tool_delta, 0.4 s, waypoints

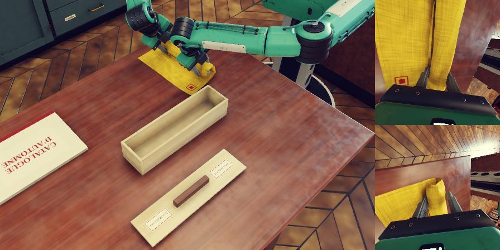R -56 891 1149, 42 81 40, 59 -58 55, 48. L 60 895 1024, 31 91 29, 66 -42 62, 40. Camera 922, 1 76 65, 100 -1 0

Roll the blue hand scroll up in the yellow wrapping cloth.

R500499490502500499527 L499500500500500501496
